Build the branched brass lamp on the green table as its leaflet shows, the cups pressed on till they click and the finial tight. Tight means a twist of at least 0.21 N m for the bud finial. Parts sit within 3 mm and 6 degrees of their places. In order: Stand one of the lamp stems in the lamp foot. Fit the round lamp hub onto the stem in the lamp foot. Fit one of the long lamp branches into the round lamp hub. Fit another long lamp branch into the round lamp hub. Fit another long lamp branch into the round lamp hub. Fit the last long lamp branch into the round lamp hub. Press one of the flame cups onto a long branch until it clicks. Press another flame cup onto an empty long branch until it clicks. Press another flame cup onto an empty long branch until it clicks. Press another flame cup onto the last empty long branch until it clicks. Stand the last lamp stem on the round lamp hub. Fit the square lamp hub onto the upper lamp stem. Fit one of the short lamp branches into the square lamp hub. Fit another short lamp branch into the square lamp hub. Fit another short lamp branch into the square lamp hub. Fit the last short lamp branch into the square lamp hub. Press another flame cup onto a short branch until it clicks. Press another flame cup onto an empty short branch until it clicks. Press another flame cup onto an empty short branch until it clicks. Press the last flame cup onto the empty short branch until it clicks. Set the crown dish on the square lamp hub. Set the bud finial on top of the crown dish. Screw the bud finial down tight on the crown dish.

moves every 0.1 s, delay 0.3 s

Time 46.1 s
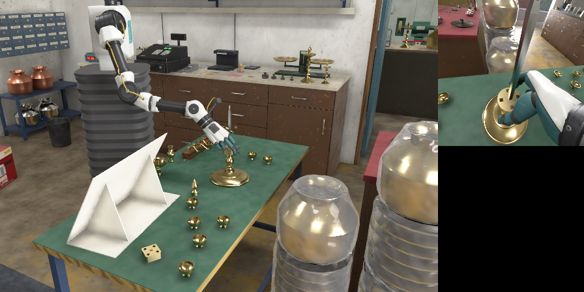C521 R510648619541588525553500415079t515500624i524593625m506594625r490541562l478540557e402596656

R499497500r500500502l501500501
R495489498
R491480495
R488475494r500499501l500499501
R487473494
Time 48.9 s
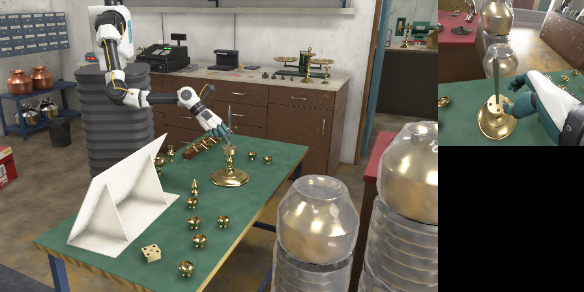C521 R503633615541588525553500415035t516528624i522576626m504580627r491538559l479538554e391592644

Ri499494500m500494500
Ri499493499m500493499
R498499502500499500500m500493499
R494501505500495501500m500493499
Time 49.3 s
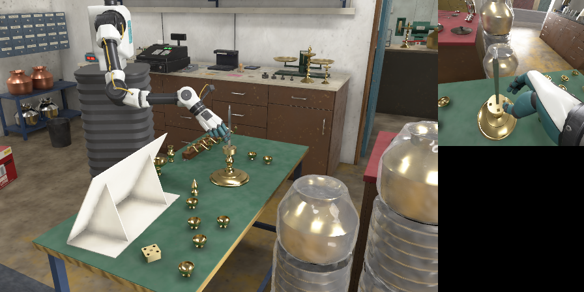C521 R503633615541588525553500415028t516529624i521570626m504573627r491538559l479538554e391592644

R489504508499490502500
R484507512499485502500
R481509515498481502500
R479511519498478503500
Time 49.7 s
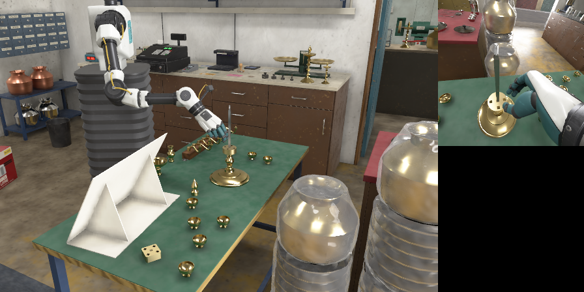C521 R501634616537589528559500419020t516529624i521564625m504564625r491538559l479538554e389591643

R478511522498477503500
R478511524497476503500
R479511526497475503500
R481510528497475502500
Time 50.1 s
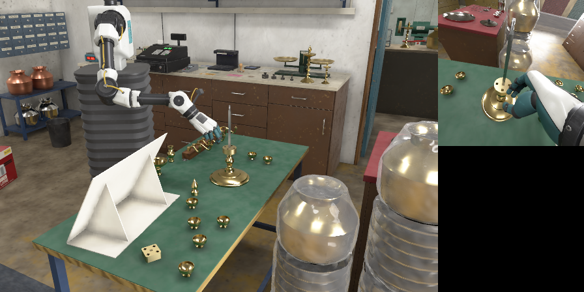C521 R493639623526590534578501437020t516529624i521564625m504564625r491538559l479538554e382589639

R483509530497475502500
R484509531496475502500
R486508532496476501500
R488507533496476501500
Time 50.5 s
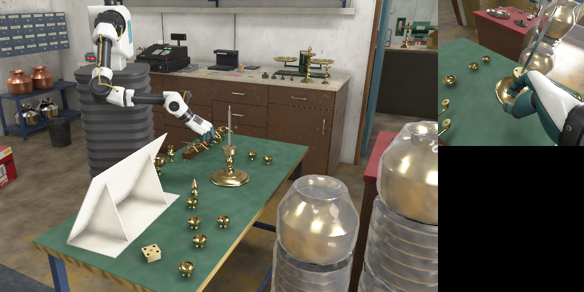C521 R483644636508593536596502474020t516529624i521564625m504564625r491538559l479538554e376587636

R490506534496476501500
R492505537496475500500
R492505539496474500500
R493504540496474500500
